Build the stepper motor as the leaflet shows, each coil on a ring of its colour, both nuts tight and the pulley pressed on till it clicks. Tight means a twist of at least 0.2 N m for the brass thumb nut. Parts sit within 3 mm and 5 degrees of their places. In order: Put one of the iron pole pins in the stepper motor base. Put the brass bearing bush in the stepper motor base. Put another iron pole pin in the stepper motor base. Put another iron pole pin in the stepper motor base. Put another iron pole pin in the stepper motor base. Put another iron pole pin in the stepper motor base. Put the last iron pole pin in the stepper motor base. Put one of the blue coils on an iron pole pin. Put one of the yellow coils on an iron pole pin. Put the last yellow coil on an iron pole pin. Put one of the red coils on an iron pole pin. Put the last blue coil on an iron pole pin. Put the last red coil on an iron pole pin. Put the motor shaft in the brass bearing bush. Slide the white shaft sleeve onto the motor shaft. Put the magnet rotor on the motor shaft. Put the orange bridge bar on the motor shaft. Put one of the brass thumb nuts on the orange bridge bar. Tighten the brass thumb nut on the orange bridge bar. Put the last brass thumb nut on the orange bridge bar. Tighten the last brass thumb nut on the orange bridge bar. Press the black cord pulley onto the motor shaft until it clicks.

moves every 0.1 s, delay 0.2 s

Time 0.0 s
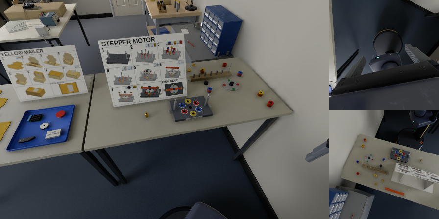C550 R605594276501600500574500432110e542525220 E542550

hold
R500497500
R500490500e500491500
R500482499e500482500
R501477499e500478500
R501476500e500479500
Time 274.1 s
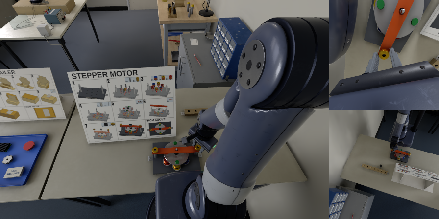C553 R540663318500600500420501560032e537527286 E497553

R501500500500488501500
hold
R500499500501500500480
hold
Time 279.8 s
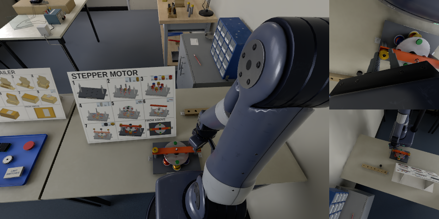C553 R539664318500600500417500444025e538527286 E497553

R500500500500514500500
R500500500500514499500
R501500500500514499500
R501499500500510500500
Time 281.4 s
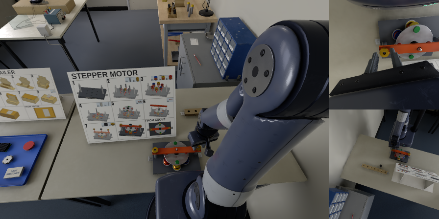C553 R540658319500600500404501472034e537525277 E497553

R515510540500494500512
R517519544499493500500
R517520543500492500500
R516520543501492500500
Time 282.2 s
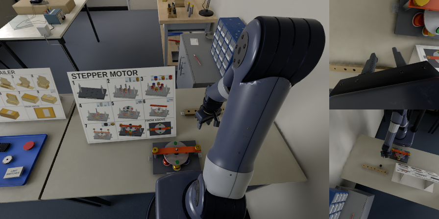C553 R553666353500600500411500454046e545537310 E497553

R512520531501495500500
R509518522501496500500
R505515513
R502509505
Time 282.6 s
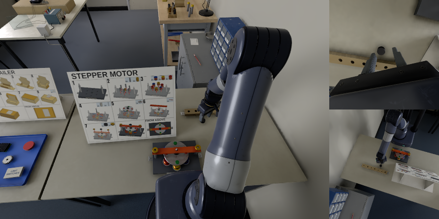C553 R559675368500600500416500446046e549547322 E497553

R501505500
hold
R500500499
hold
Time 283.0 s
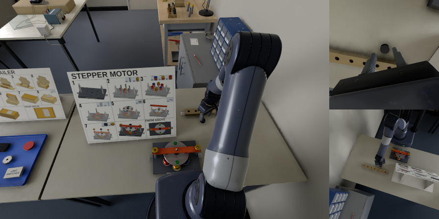C553 R560679370500600500417500445046e549549325 E497553

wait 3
R500499499
hold
hold
R498508499
R498516500
R498519501
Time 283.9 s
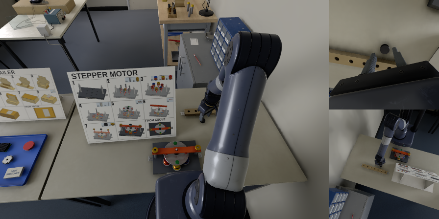C553 R560679370500600500417500445046e549550325 E497553

R499518500
R500513499
R500506500
R500502499
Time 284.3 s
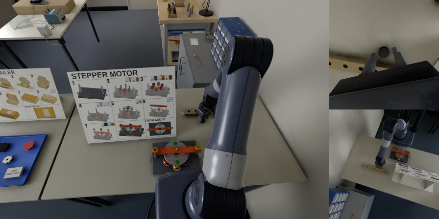C553 R559687370500600500417500445046e550555330 E497553

hold
hold
R500499500500500500477
hold
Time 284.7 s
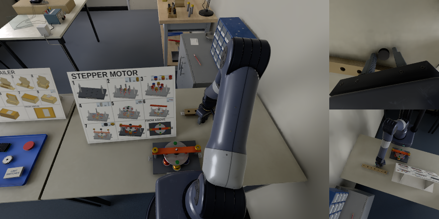C553 R559689370500600500417500445046e550555330 E497553

hold
hold
hold
hold
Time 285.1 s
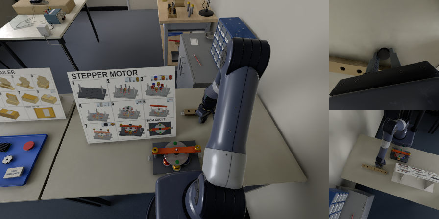C553 R559688371500600500417500445029e550555330 E497553

R501498499
R500488498500500500490
R497477495500499500500
R489468486500498500500
R481466475500497500500
R475471466500495500500
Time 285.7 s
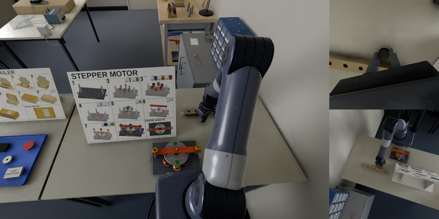C553 R558682369500600500417500444029e548549324 E497553

R470477460499494500500
R468480459499495500500
R468481458500495501500
R469481458500494501500
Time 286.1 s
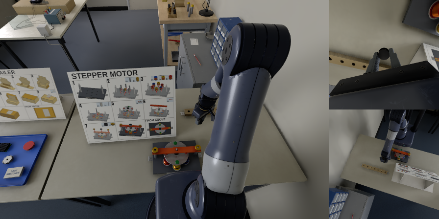C553 R546670355501600500421501438029e540537309 E497553

R468481457499494500500
R468481458499494500500
R468481459499494501500
R470483460499495501500
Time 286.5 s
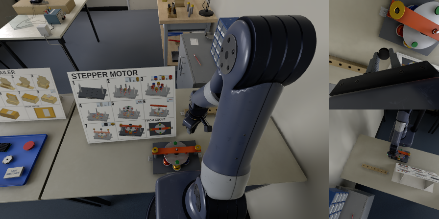C553 R531661337501600500427501432029e533528291 E497553

R472487463500495501500
R478495471500496501500
R485502480499498500500
R491505490499499500500
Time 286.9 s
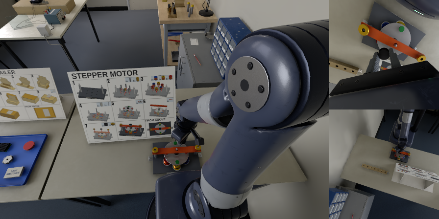C553 R518655321500600501433501426029e532525276 E497553

R497505497
hold
hold
hold
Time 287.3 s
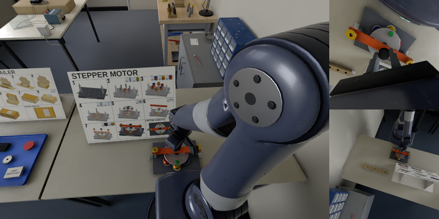C553 R515657317500600500434500425029e531525277 E497553

hold
hold
R501500501
hold
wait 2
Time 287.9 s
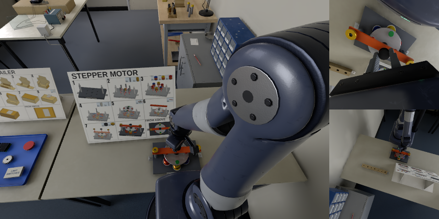C553 R515657317500600500434500425029e531525277 E497553

R500504500
R499508500
R499509500
R500508500
R500507500
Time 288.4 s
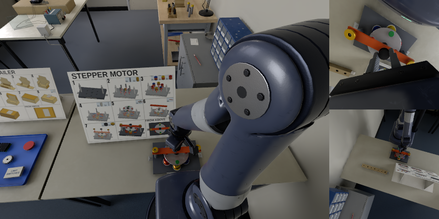C553 R515659317500600500434500425029e529526281 E497553

R501507500
R501507500
R501508500
R500507500
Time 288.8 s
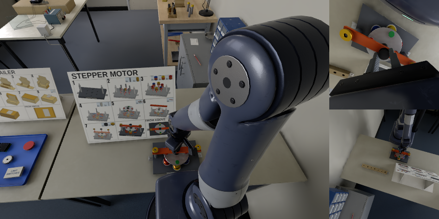C553 R515663317500600500434500425029e528527285 E497553

R501508499
hold
hold
R501505499
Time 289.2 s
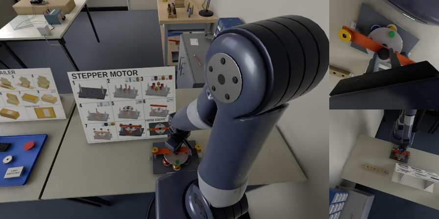C553 R514663318500600500434500425029e527527286 E497553

R501502499
R501501499
R501500499500500500513
hold
hold
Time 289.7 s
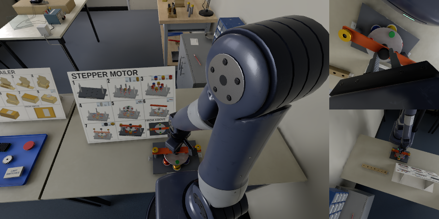C553 R515663317500600500434500425029e528527285 E497553

R500500500
R500498500500500500528
R501491500
R501481500
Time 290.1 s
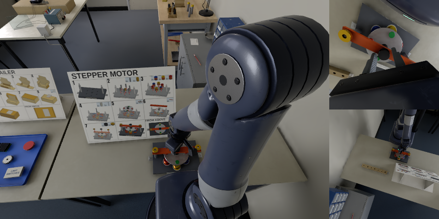C553 R515663317500600500434500425046e528527285 E497553

R501470500
R500462500
R500459500
R501464500
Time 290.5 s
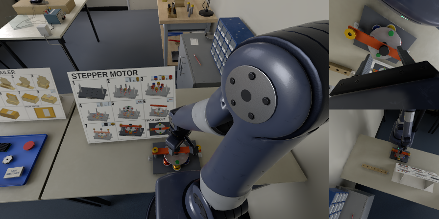C553 R515653317500600501434500425070e534524269 E497553

R501471500
R500478500499500500500
R500487500
R500494501
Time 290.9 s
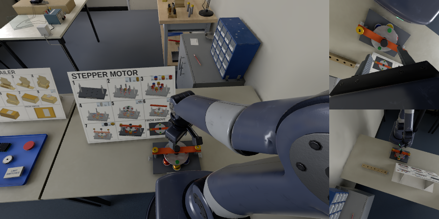C553 R515638317500600501434500425070e539524257 E497553

hold
R501499500
hold
hold
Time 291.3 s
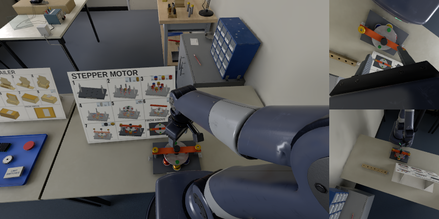C553 R514635317500600500434500425070e540524256 E497553

hold
hold
hold
hold
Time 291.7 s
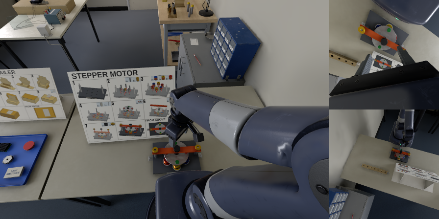C553 R515635317500600500434500425070e540524256 E497553

hold
hold
hold
hold
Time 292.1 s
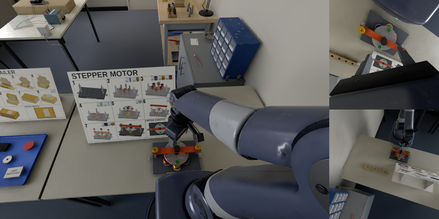C553 R515635317500600500434500425070e540524256 E497553

done
